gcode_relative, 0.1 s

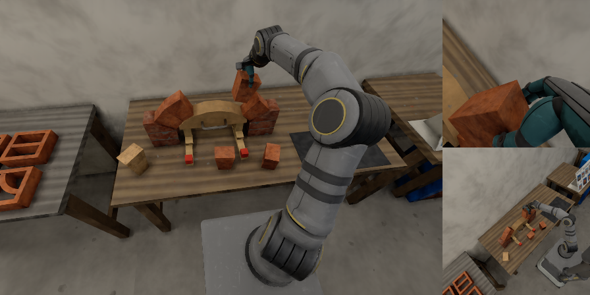R 609 -37 327, 0 -4 -100, 100 5 0, 52, tips 13 8 105, 18 72 105, 3 72 105. Base. Head -8 55. Camera 12 148 772, 57 -8 -82, -14 -99 0

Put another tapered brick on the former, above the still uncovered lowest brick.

G91 G1 X2.3 Y-1.2 Z-12.4 A0.1 B0.3 C-0.4 S37.0
